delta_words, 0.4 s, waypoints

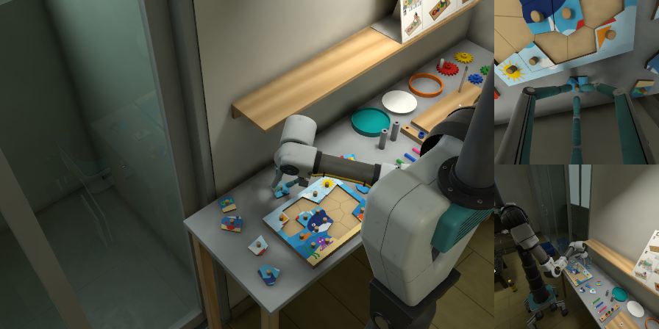R 58 1222 1057, -11 95 29, -98 -15 12, 21, tips 0 -17 199, 15 9 199, -15 9 199. Base. Camera 1262, -3 73 68, 100 4 0

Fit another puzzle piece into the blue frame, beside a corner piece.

R left 2 down 20 away 5 tipaway 0 close 13t500505500i495497500m505497500 B500500500
